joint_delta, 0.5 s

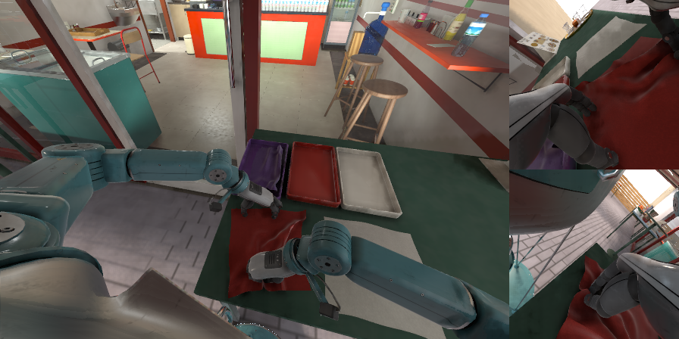R joints 61 16 -87 112 67 -60 -21, 265 75 15, 0 0 -100, -36 93 -1, 0, tips 15 44 122, 17 58 125, 5 55 124. L joints 56 58 -73 115 69 -45 -10, 420 168 15, 0 0 -100, -45 89 0, 75, tips 15 -2 124, 21 -92 125, 4 -92 125. Torso joints 299. Base. Head 28 46. Camera 142 38 535, 61 33 -72, 47 -88 0

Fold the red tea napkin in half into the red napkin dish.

R499499500497500501498500t504523489i503480491m500491495 L494503499497501507493481t500483500i500512501m500506500 B500500500
